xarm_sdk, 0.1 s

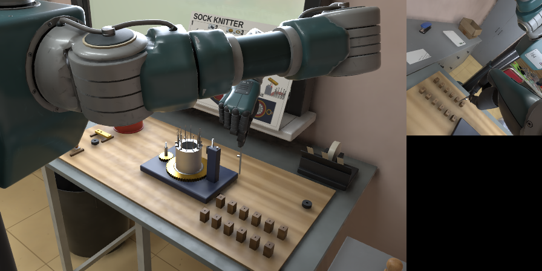R 415 -217 231, -11 -1 -99, -99 -4 11, 0, tips 15 41 124, 17 52 125, 6 45 63, -10 43 56, -22 42 51. Base. Camera -275 -455 636, 79 38 -48, 45 -89 4
arm.set_servo_cartesian([414.7, -217.5, 230.9, 173.6, -0.2, -87.7])
arm.set_gripper_position(0)
arm.move_thumb(14.6, 40.5, 123.8)
arm.move_index(16.6, 51.8, 125.0)
arm.move_middle(6.4, 45.1, 62.7)
arm.move_ring(-10.2, 42.7, 56.0)
arm.move_little(-21.8, 41.9, 51.3)
base.move(0.0, 0.0, 0.0)

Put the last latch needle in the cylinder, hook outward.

arm.set_servo_cartesian([436.3, -187.0, 243.4, 173.7, 0.2, -106.1])
arm.move_thumb(15.9, 51.7, 119.8)
arm.move_index(18.3, 39.9, 120.9)
arm.move_middle(6.4, 44.6, 62.8)
arm.move_ring(-10.1, 43.7, 55.6)
arm.move_little(-21.4, 41.9, 51.2)
base.move(0.0, 0.1, 0.0)
